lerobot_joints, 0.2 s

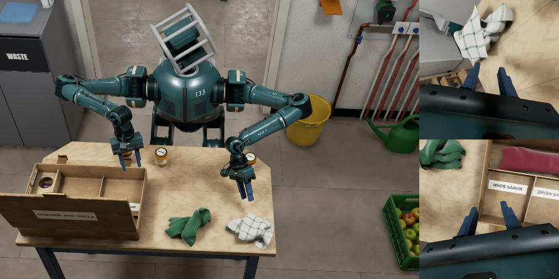R joints 131 46 -106 104 110 -81 34, 469 -179 185, 30 13 -94, 37 -93 -1, 46. L joints 123 48 -120 117 68 -78 17, 514 258 76, 55 28 -78, -60 -52 -61, 36. Torso joints 254. Base. Camera 1549 97 1586, -66 1 -75, -3 100 3
{"right_j1.pos": 131.1, "right_j2.pos": 46.4, "right_j3.pos": -106.3, "right_j4.pos": 104.4, "right_j5.pos": 109.8, "right_j6.pos": -81.1, "right_j7.pos": 34.5, "right_grip.pos": 42, "left_j1.pos": 123.3, "left_j2.pos": 48.0, "left_j3.pos": -120.2, "left_j4.pos": 116.9, "left_j5.pos": 68.5, "left_j6.pos": -78.4, "left_j7.pos": 17.4, "left_grip.pos": 33, "t1.pos": 253.8, "forward.pos": 0.0, "left.pos": 0.0, "turn_left.pos": 0.0}

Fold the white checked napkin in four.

{"right_j1.pos": 131.4, "right_j2.pos": 47.7, "right_j3.pos": -105.0, "right_j4.pos": 108.0, "right_j5.pos": 109.5, "right_j6.pos": -79.6, "right_j7.pos": 34.4, "right_grip.pos": 40, "left_j1.pos": 122.6, "left_j2.pos": 50.2, "left_j3.pos": -122.5, "left_j4.pos": 121.1, "left_j5.pos": 59.7, "left_j6.pos": -75.9, "left_j7.pos": 15.1, "left_grip.pos": 33, "t1.pos": 253.8, "forward.pos": 0.0, "left.pos": 0.0, "turn_left.pos": 0.0}
